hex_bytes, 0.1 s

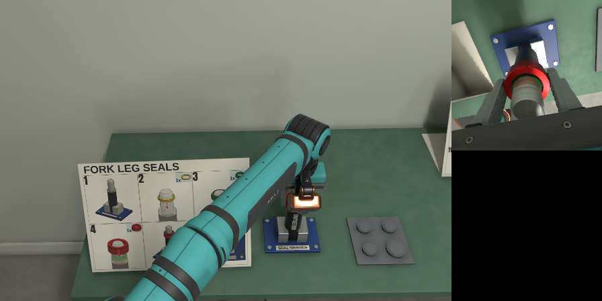R 160 878 662, 0 100 0, 100 0 0, 54. Base. Camera 1041, -1 72 69, 100 2 0

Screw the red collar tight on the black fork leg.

8008008008008008003BF800800800
